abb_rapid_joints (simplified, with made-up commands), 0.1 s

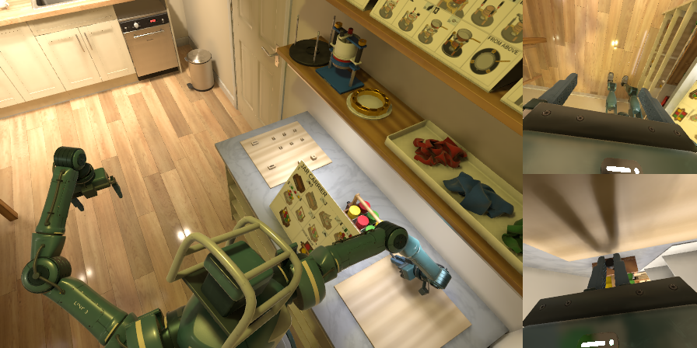R joints 141 89 91 59 85 85 29, 34 -710 37, 70 3 -71, -6 100 -3, 14. L joints 114 35 -85 65 100 -115 33, 530 262 418, 0 0 -100, 0 -100 0, 110. Torso joints 473. Base. Camera -191 34 1274, 55 -27 -79, -42 -91 1
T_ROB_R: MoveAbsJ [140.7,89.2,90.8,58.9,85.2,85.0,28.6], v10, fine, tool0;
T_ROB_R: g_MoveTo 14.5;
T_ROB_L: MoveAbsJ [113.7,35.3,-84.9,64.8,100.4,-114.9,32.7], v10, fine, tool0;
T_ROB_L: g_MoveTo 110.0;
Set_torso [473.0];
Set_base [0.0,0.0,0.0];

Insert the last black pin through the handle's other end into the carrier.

T_ROB_R: MoveAbsJ [141.7,88.9,92.0,59.7,84.5,83.2,30.2], v80, fine, tool0;
T_ROB_R: g_MoveTo 0.4;
T_ROB_L: MoveAbsJ [113.7,35.3,-84.9,64.9,100.4,-114.9,32.8], v10, fine, tool0;
Set_base [0.1,0.0,0.0];
